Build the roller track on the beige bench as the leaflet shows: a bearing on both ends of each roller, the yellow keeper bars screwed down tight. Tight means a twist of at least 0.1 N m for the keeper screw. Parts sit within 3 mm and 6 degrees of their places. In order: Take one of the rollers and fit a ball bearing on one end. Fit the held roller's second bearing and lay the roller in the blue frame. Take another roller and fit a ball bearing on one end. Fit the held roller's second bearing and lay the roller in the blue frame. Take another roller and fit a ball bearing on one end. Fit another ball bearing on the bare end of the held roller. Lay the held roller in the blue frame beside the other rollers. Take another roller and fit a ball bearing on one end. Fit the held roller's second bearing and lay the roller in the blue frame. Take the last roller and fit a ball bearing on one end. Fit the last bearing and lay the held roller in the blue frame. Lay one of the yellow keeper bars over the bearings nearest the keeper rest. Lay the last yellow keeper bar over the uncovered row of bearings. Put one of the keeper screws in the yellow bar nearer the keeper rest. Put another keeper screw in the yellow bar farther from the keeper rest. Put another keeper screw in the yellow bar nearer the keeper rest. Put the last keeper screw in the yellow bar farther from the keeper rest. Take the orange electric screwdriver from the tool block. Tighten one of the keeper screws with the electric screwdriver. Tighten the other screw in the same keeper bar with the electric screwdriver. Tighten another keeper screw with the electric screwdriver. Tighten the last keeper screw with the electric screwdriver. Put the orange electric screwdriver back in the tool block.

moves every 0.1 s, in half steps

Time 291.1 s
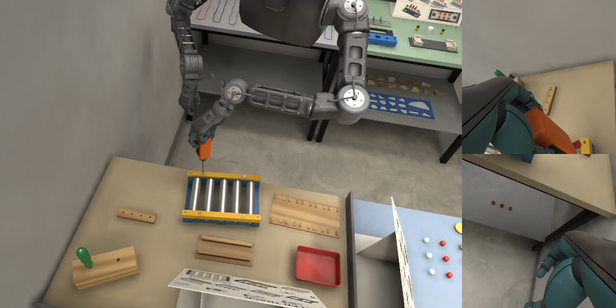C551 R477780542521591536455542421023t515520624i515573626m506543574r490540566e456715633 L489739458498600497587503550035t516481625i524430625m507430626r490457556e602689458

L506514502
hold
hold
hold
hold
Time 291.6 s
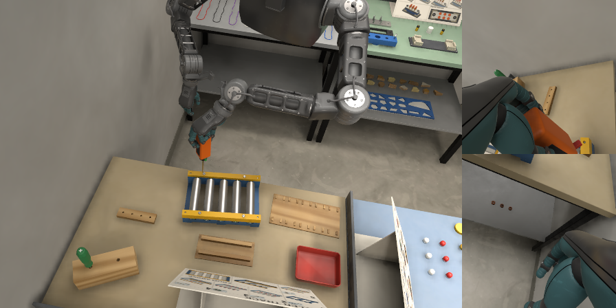C551 R477781543521591536455542421023t515520624i515573626m506543574r490540566e456715633 L489739458498600497587503550035t516481625i524430625m507430626r490457556e602689458

hold
hold
hold
hold
hold
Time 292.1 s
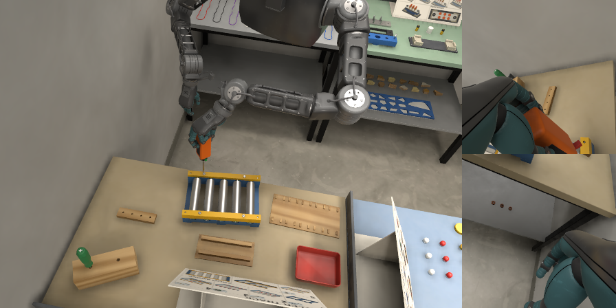C551 R477780543521591536455542421023t515520624i515573626m506543574r490540566e456715633 L489739458498600497587503550035t516481625i524430625m507430626r490457556e602689458

hold
hold
hold
L504516501
hold
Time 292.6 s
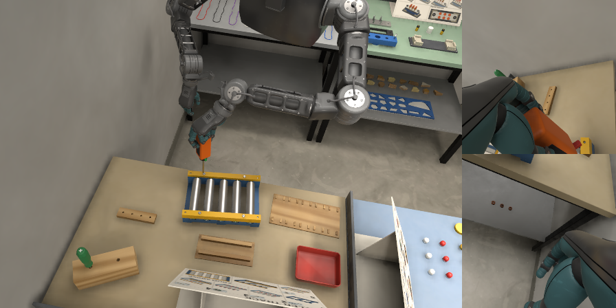C551 R477780543521591536455542421023t515520624i515573626m506543574r490540566e456715633 L489739458498600497587503550035t516481625i524430625m507430626r490457556e602689458

hold
hold
Lt504461486
hold
hold
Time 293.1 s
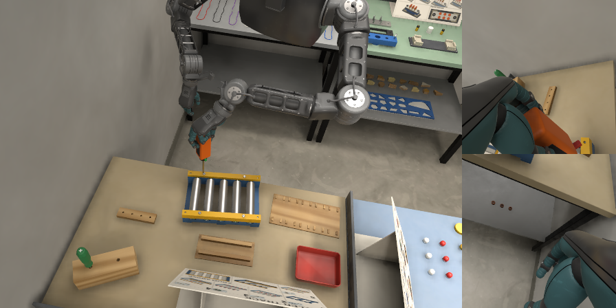C551 R477780542521591536455542421023t515520624i515573626m506543574r490540566e456715633 L489739458498600497587503550035t516481625i524430625m507430626r490457556e602689458

hold
hold
hold
hold
hold
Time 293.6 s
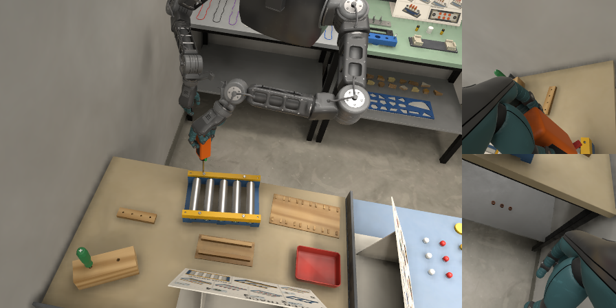C551 R477780542521591536455542421023t515520624i515573626m506543574r490540566e456715633 L489739458498600497587503550035t516481625i524430625m507430626r490457556e602689458

hold
hold
hold
hold
hold
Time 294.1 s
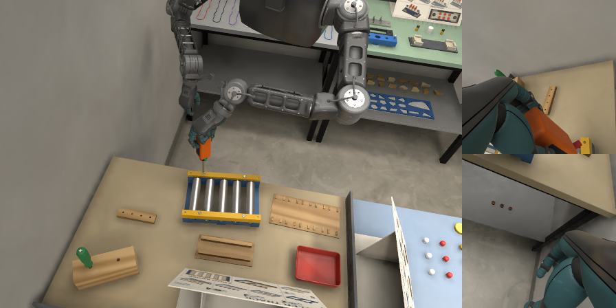C551 R477780542521591536455542421023t515520624i515573626m506543574r490540566e456715633 L489739458498600497587503550035t516481625i524430625m507430626r490457556e602689458

hold
hold
hold
hold
hold
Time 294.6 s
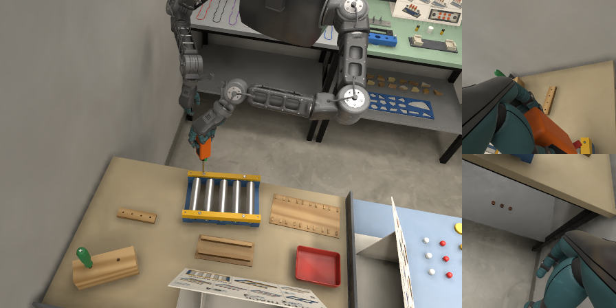C551 R477780543521591536455542421023t515520624i515573626m506543574r490540566e456715633 L489739458498600497587503550035t516481625i524430625m507430626r490457556e602689458

hold
hold
hold
hold
hold
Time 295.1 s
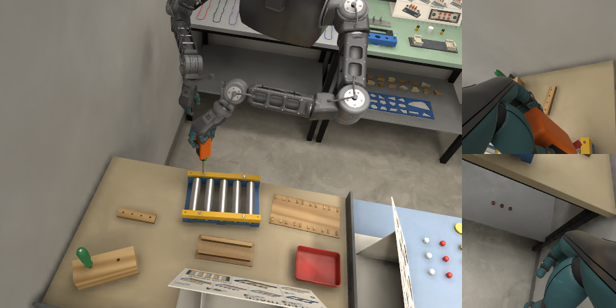C551 R477780542521591536455542421023t515520624i515573626m506543574r490540566e456715633 L489739458498600497587503550035t516481625i524430625m507430626r490457556e602689458

hold
hold
hold
hold
hold
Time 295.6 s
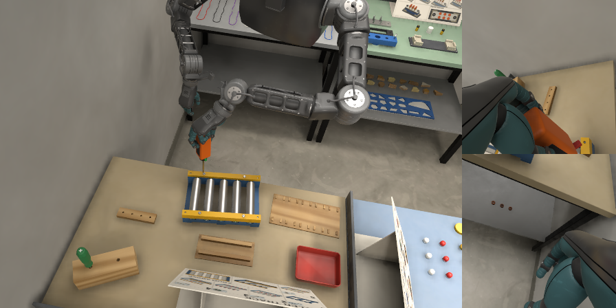C551 R477780543521591536455542421023t515520624i515573626m506543574r490540566e456715633 L489739458498600497587503550035t516481625i524430625m507430626r490457556e602689458

hold
hold
hold
hold
hold
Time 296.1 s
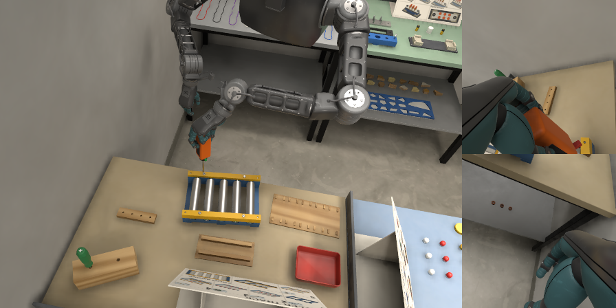C551 R477780543521591536455542421023t515520624i515573626m506543574r490540566e456715633 L489739458498600497587503550035t516481625i524430625m507430626r490457556e602689458

hold
hold
hold
hold
hold
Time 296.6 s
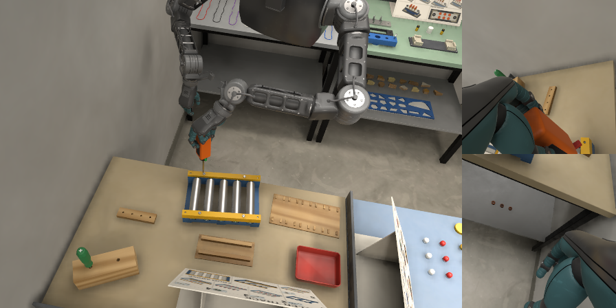C551 R477780542521591536455542421023t515520624i515573626m506543574r490540566e456715633 L489739458498600497587503550035t516481625i524430625m507430626r490457556e602689458

hold
hold
hold
hold
hold
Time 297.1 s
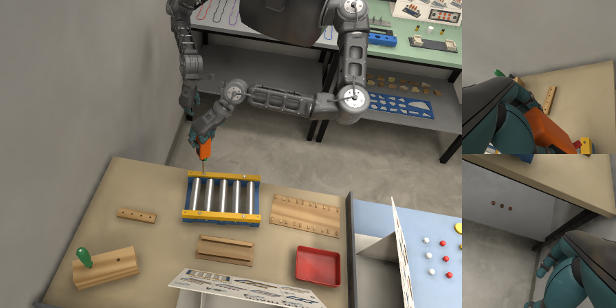C551 R477780543521591536455542421023t515520624i515573626m506543574r490540566e456715633 L489739458498600497587503550035t516481625i524430625m507430626r490457556e602689458

hold
hold
hold
hold
hold
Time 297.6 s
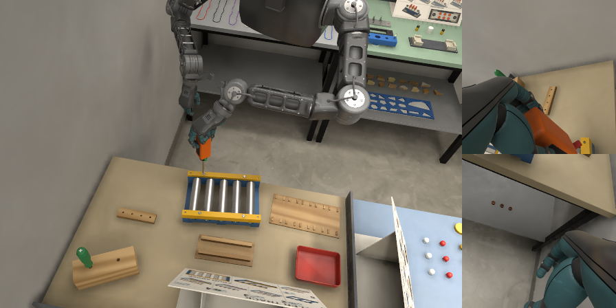C551 R477780543521591536455542421023t515520624i515573626m506543574r490540566e456715633 L489739458498600497587503550035t516481625i524430625m507430626r490457556e602689458

hold
hold
hold
hold
hold
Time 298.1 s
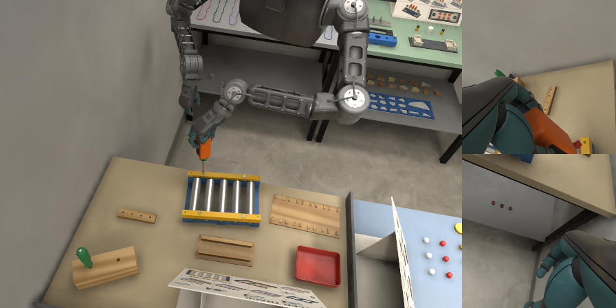C551 R477780543521591536455542421023t515520624i515573626m506543574r490540566e456715633 L489739458498600497587503550035t516481625i524430625m507430626r490457556e602689458

hold
hold
hold
hold
hold
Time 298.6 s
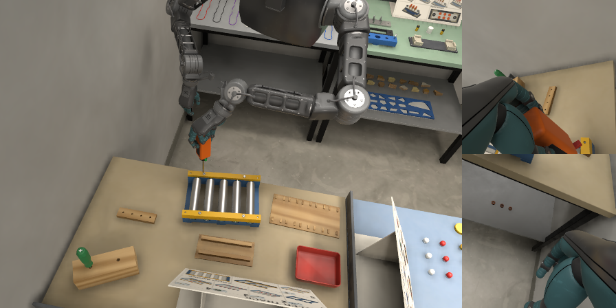C551 R477780543521591536455542421023t515520624i515573626m506543574r490540566e456715633 L489739458498600497587503550035t516481625i524430625m507430626r490457556e602689458

hold
hold
hold
hold
hold
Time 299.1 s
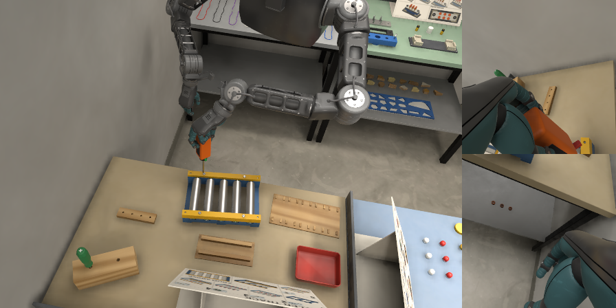C551 R477780542521591536455542421023t515520624i515573626m506543574r490540566e456715633 L489739458498600497587503550035t516481625i524430625m507430626r490457556e602689458

hold
hold
hold
hold
hold
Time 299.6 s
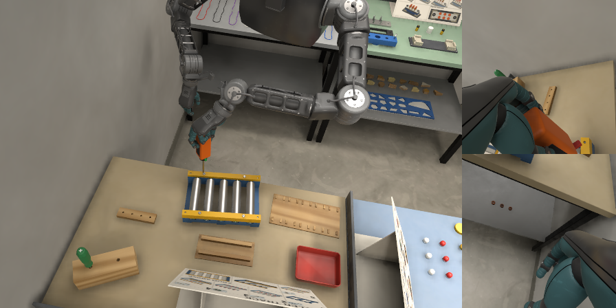C551 R477780542521591536455542421023t515520624i515573626m506543574r490540566e456715633 L489739458498600497587503550035t516481625i524430625m507430626r490457556e602689458

hold
hold
hold
hold
hold
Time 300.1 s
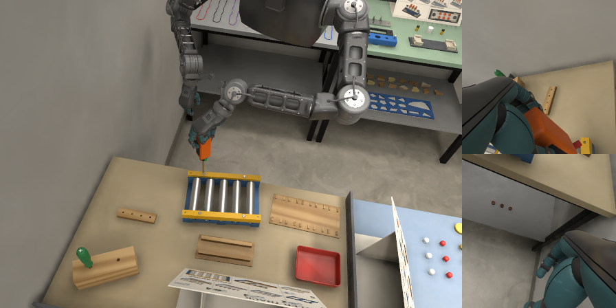C551 R477780543521591536455542421023t515520624i515573626m506543574r490540566e456715633 L489739458498600497587503550035t516481625i524430625m507430626r490457556e602689458

hold
hold
hold
hold
hold
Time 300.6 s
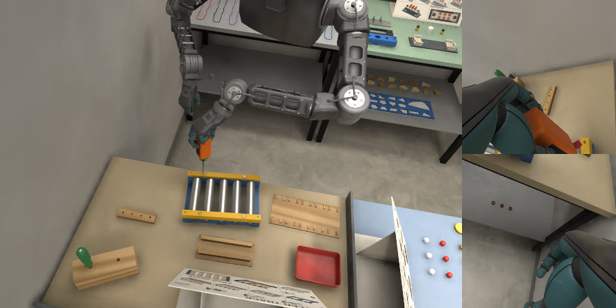C551 R477780543521591536455542421023t515520624i515573626m506543574r490540566e456715633 L489739458498600497587503550035t516481625i524430625m507430626r490457556e602689458

hold
Lt505461486
hold
hold
hold
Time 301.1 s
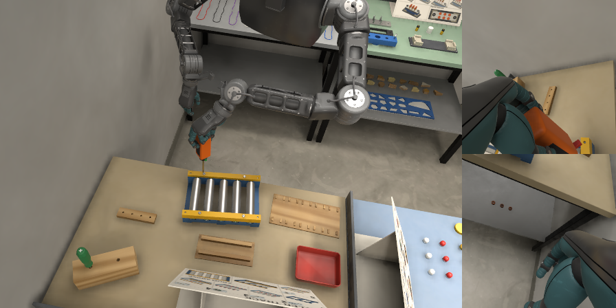C551 R477780543521591536455542421023t515520624i515573626m506543574r490540566e456715633 L489739458498600497587503550035t517481625i524430625m507430626r490457556e602689458

hold
hold
hold
hold
hold
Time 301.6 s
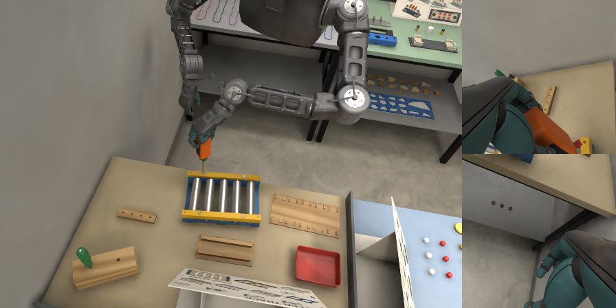C551 R477780543521591536455542421023t515520624i515573626m506543574r490540566e456715633 L489739458498600497587503550035t517481625i524430625m507430626r490457556e602689458

hold
hold
hold
Lt502461486
hold
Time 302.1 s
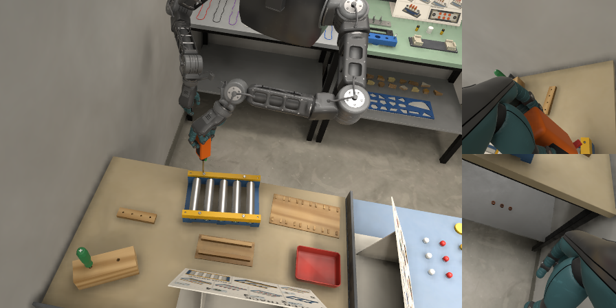C551 R477780543521591536455542421023t515520624i515573626m506543574r490540566e456715633 L489739458498600497587503550035t517481625i524430625m507430626r490457556e602689458

L504512501
L504504501
L504494501
L504484501
L500480500
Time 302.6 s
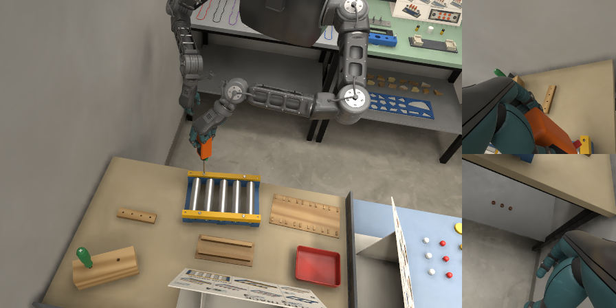C551 R477781543521591537455542421023t515520624i515573626m506543574r490540566e456715633 L490738458499600497587502550035t516481625i524430625m507430626r490457556e602689457

L498484499
L500494500500502500500
L500498500
hold
hold
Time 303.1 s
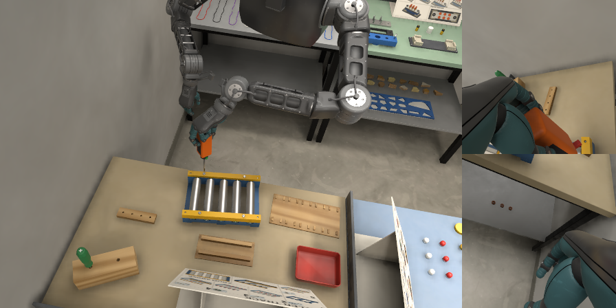C551 R477780543521591536455542421023t515520624i515573626m506543574r490540566e456715633 L490737458499600497587502549035t516481625i524430625m507430626r490457556e602688457

L501502498
L504506498
L504510498
L500508500
hold
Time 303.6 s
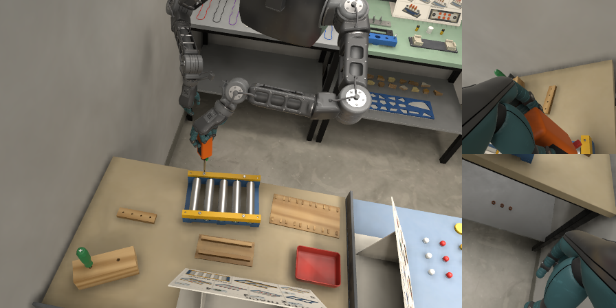C551 R477781543521591536455542421023t515520624i515573626m506543574r490540566e456715633 L491738458499600497587502549035t516481625i524430625m507430626r490457556e603689457

hold
L500500500
hold
hold
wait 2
L501502498
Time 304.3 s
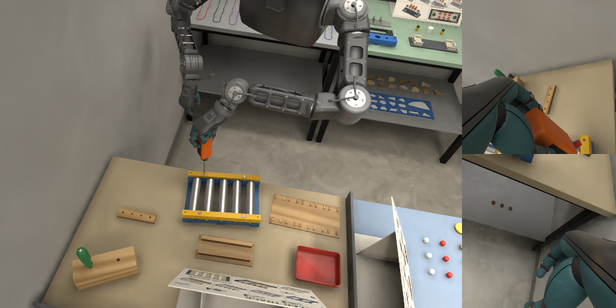C551 R477781543521591536455542421023t515520624i515573626m506543574r490540566e456715633 L490739458499600497587502549035t516481625i524430625m507430626r490457556e603689457

L500508497
L500514497
L500514500
L502516501
L503518502
